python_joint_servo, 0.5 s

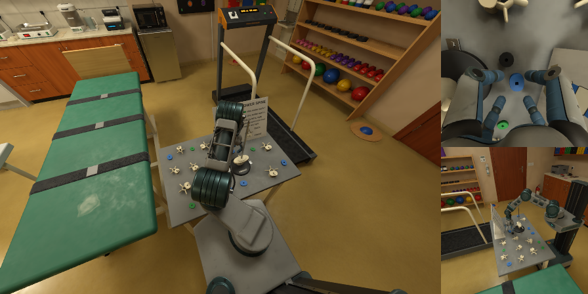R joints -31 67 60 83 0 37 7, 564 -178 38, 0 0 -100, 74 -68 0, 62, tips 0 -41 158, 40 0 158, 0 40 157, -40 0 157. Torso joints 594. Base. Head -22 52. Camera 10 135 860, 58 -23 -78, -37 -93 0
arm.servo_j([-0.543, 1.173, 1.047, 1.443, 0.000, 0.650, 0.114])
arm.gripper.move(0.062)
arm.move_thumb(0.000, -0.041, 0.158)
arm.move_index(0.040, 0.000, 0.158)
arm.move_middle(0.000, 0.040, 0.157)
arm.move_ring(-0.040, 0.000, 0.157)
torso.move(0.594)
base.move(0.000, 0.000, 0.000)
head.move(-0.380, 0.899)

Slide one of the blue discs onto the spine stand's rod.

arm.servo_j([-0.521, 1.143, 1.096, 1.416, 0.000, 0.630, 0.064])
arm.move_index(0.040, 0.000, 0.157)
arm.move_ring(-0.041, 0.000, 0.157)
